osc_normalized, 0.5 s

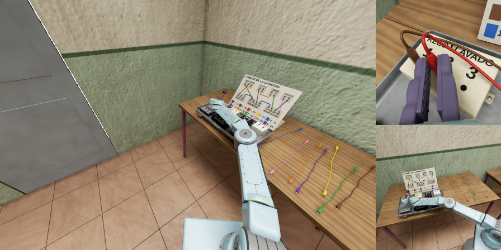R 955 -24 108, 93 -25 -27, -26 -97 0, 9. Base. Camera 25 190 621, 76 5 -65, 6 -100 0

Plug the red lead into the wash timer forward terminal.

[-0.001, 0.000, -0.033, 0.000, 0.000, 0.000, 1.00, 0.000, 0.000, 0.000]
